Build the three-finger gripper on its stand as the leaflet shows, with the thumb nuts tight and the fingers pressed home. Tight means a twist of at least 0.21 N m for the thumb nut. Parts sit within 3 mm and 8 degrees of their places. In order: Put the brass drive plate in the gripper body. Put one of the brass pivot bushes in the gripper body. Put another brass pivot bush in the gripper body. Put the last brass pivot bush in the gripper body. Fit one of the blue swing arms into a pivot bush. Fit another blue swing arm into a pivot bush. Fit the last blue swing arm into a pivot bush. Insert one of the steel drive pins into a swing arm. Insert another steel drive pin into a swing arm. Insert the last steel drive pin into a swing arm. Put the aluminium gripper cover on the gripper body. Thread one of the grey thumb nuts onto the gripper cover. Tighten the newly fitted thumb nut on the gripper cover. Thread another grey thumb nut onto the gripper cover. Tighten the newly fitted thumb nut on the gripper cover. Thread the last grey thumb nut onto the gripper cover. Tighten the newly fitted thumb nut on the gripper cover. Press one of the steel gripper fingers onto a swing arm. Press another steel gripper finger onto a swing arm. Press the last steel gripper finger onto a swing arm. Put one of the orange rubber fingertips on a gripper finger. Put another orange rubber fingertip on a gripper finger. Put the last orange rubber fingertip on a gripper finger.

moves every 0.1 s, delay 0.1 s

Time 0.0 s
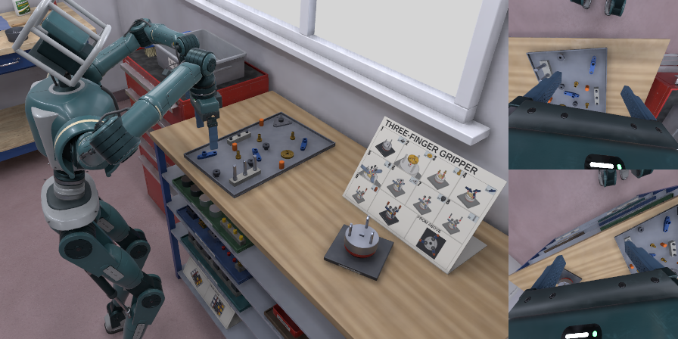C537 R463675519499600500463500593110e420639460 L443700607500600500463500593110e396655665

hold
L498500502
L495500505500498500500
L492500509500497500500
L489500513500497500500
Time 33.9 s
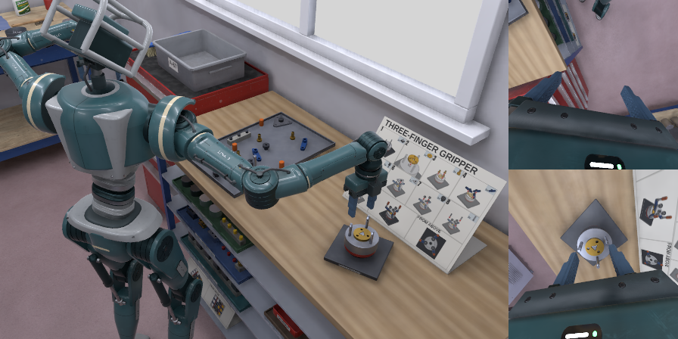C537 R568719494500600501587499549056e499679467 L360690631500600500400500494110e289655621

R479501543
R479503543500499500470
R480504542
R480503542501500501500
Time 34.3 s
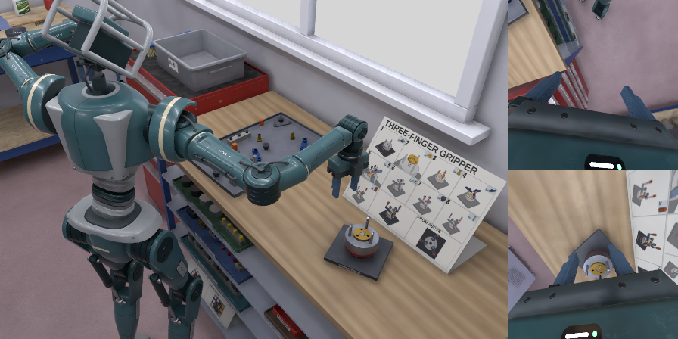C537 R561719510500600501587500549056e500676467 L360690631500600500400500494110e289656621

R480503542
R479503542e511501513
R479503542500499500500
R479503543
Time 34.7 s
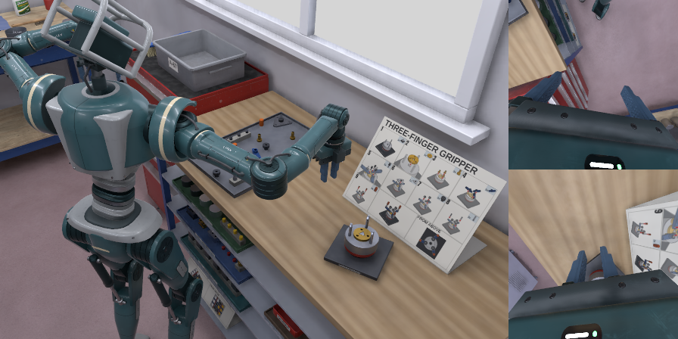C537 R550720531499600501587500549026e505676472 L360690632500600500400500494110e289656621

R479503542
R481502542
R481502541
R481502541
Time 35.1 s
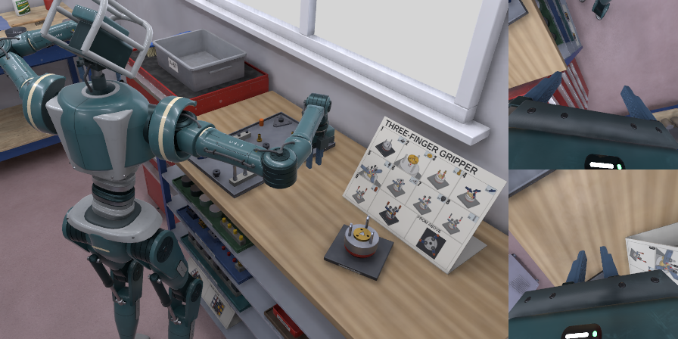C537 R542722550500600501587500550026e512674482 L360690631500600500400500494110e289656621

R480501543501499500500
R479501544
R479502543
R479502542
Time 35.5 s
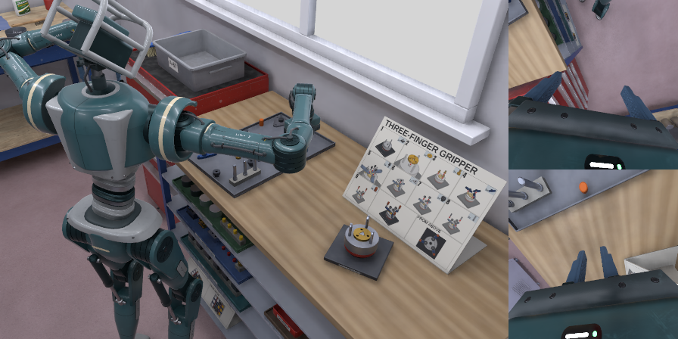C537 R533722569500600501586499551026e518673496 L360690631500600500400500494110e289656621

R479501541500499500500e509493538
R479501541
R480504541
R481505541e502497541
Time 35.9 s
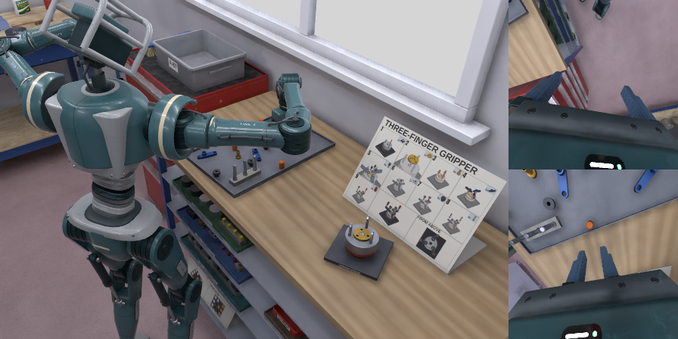C537 R523723588500600501586500551026e523670513 L360690632500600500400500494110e288655621

R481504542 Le501503500
R481504543501499500500e496497543
R481503542 Le501502500
R481502542e491495542
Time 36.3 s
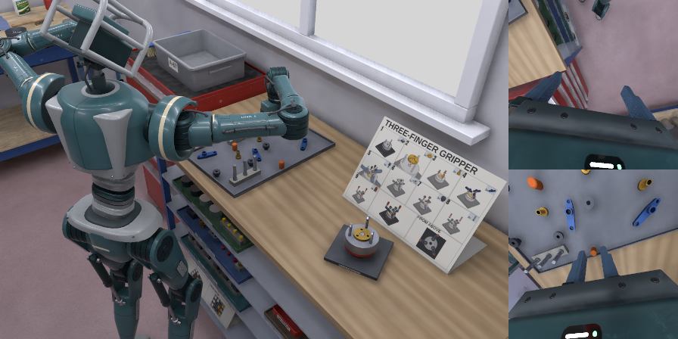C537 R515725607499600501585500552026e523670532 L360690631500600500400500494110e288655621

R481503542
R481502544
R481512540500499500500
R482520535
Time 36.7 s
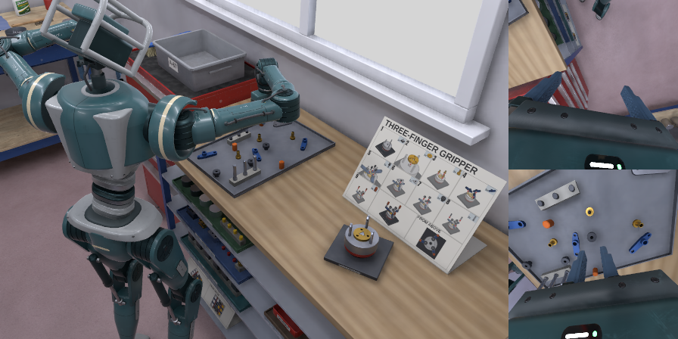C537 R508726624500600501585500552026e517669552 L360690632500600500400500494110e288655621

R488528524
R494533513
R498531505
R500525501
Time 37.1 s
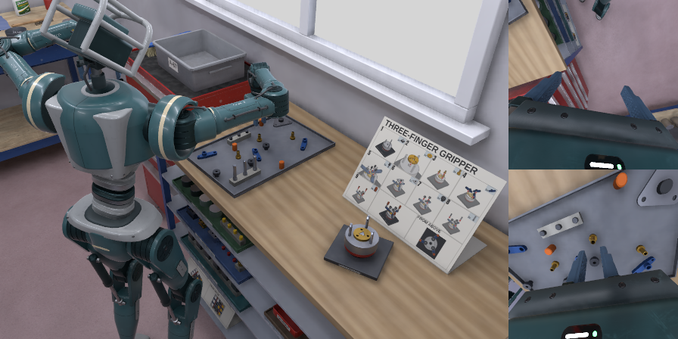C537 R501736637499600501585500553026e511674564 L360690632500600500400500494110e288655621

R500517500
R500510499
R500504500
hold
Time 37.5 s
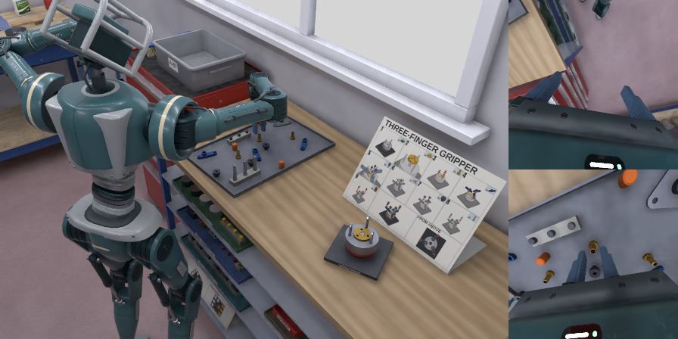C537 R501746638500600501585500553026e511678565 L360690632500600500400500494110e288655621

R500500500
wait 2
R500501499
hold
R500503499
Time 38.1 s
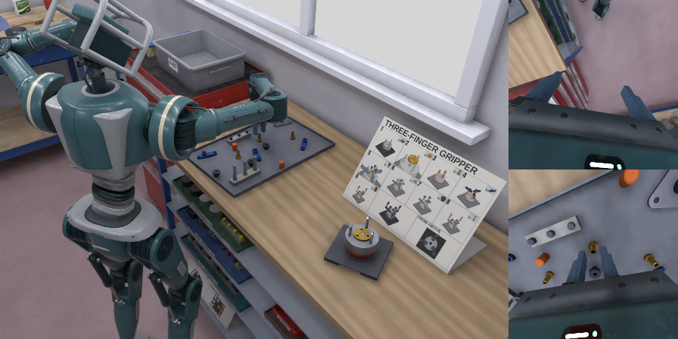C537 R501746638500600501585500553026e511678564 L360690632500600500400500494110e288655621

R500505499
R500506499
R500507499
R500508499
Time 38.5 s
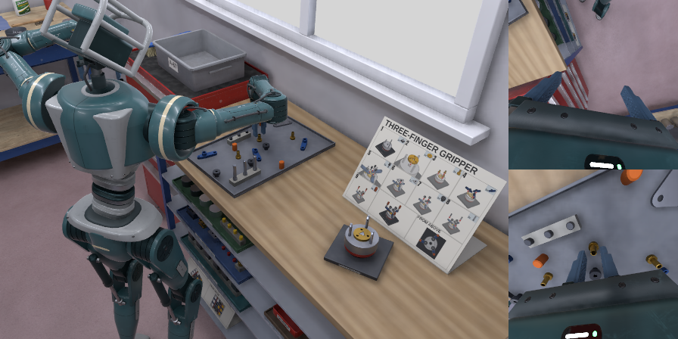C537 R501749637500600501585500553026e511679564 L360690632500600500400500494110e288655621

R500508500
R500507500
R500505500
R500503500
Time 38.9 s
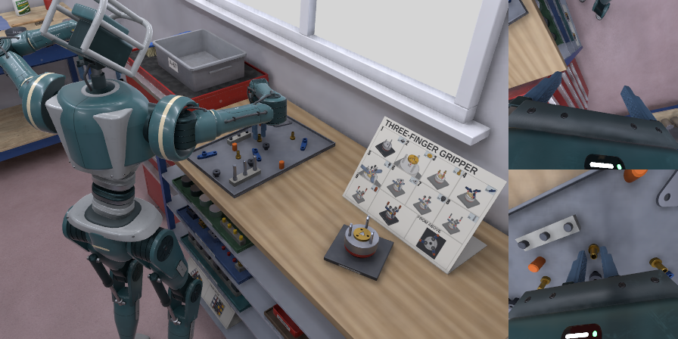C537 R501752637500600501585500553026e510681564 L360690632500600500400500494110e288655621

R500502500
hold
hold
R500500501500500500474
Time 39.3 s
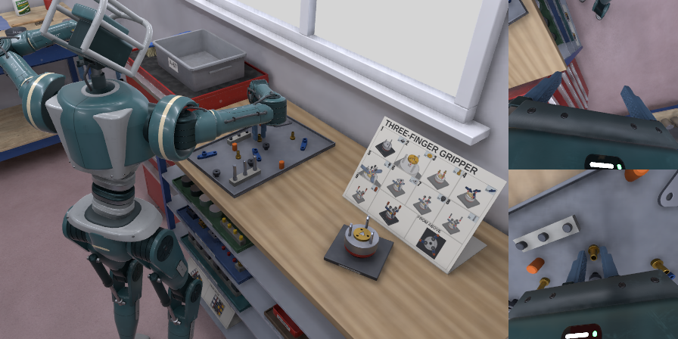C537 R501753637500600501585500553026e510681565 L360690632500600500400500494110e288655621

hold
R500500500
hold
hold
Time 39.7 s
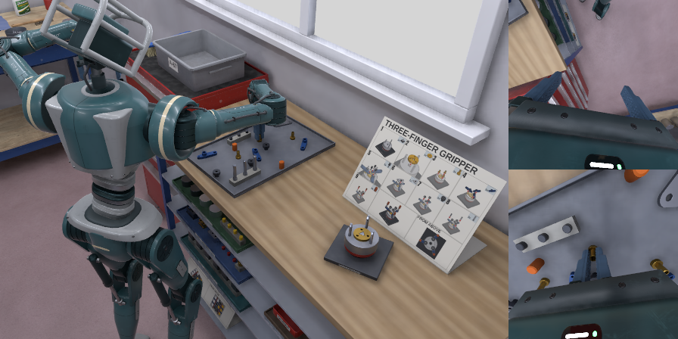C537 R501753637500600501585500553011e510681565 L360690632500600500400500494110e288655621

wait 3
R500496500
R500491500
R500484501
R500477501
